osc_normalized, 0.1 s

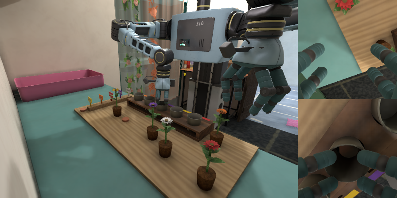R 318 -4 81, 0 0 -100, -78 -63 0, 21, tips 19 -19 109, 19 18 109, -19 19 109, -19 -19 108. L 442 359 238, 1 0 -100, -44 -90 0, 58, tips 19 37 131, 19 -37 131, -19 -37 131, -19 36 131. Base. Camera 823 445 368, -64 -68 -36, -73 68 0

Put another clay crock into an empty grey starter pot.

[0.000, 0.000, 0.000, 0.000, 0.000, 0.000, 0.58, 0.000, 0.000, 0.000, 0.000, 0.000, 0.000, 0.000, 0.000, 0.000, 0.000, 0.000, 0.000, 0.000, 0.000, 0.000, 0.000, 0.000, 0.000, -0.04, 0.000, 0.000, 0.000, 0.000, 0.000, 0.000, 0.000, 0.000, 0.000, 0.000, 0.000, 0.000, 0.000, 0.000, 0.000]
